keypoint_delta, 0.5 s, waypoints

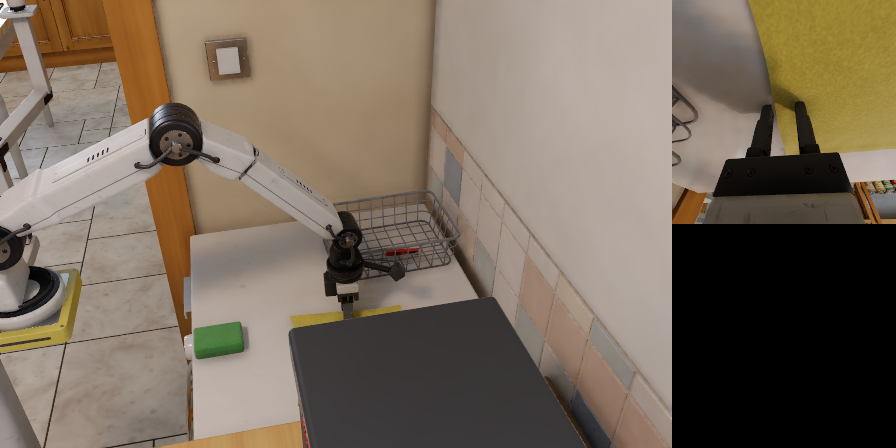R -6 850 934, 0 100 0, 11 0 -99, 24. Camera 864, -2 57 82, 100 3 0

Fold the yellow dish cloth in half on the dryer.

R500505499501500486497500519
